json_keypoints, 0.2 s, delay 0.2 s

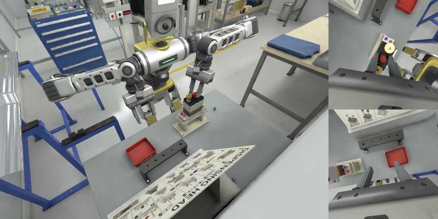R 320 -267 223, 34 0 -94, -1 -100 -1, 60. L 337 -16 230, 7 -25 -96, -97 -25 0, 28. Base. Camera 722 -428 714, -58 36 -73, 57 82 -5
{"right": {"points": [279.3, -267.4, 335.8, 320.5, -227.2, 223.1, 319.4, -307.4, 222.7]}, "left": {"points": [329.3, 14.2, 345.9, 314.4, -22.2, 230.1, 360.5, -10.4, 230.2]}, "base": [0.0, 0.0, 0.000]}

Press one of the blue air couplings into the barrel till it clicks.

{"right": {"points": [279.2, -267.4, 335.7, 320.5, -227.2, 223.0, 319.3, -307.4, 222.6]}, "left": {"points": [324.1, 35.0, 373.8, 310.9, -2.1, 258.0, 356.3, 12.1, 258.0]}}
